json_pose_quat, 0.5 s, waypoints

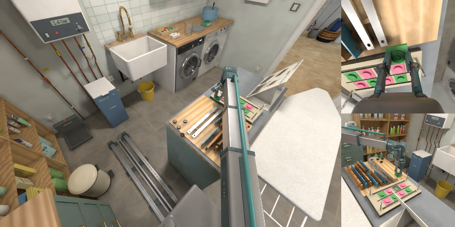R 756 485 927, 3 4 -100, 19 98 4, 32. Base. Camera 6 225 1613, 42 45 -79, 73 -68 0
{"arm": {"position": [0.756, 0.485, 0.927], "rotation": [0.012, 0.095, 0.995, 0.020], "gripper": 0.032}, "base": [0.000, 0.000, 0.000]}

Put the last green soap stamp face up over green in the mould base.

{"arm": {"position": [0.838, 0.407, 0.912], "rotation": [0.020, 0.101, 0.994, 0.031], "gripper": 0.001}}
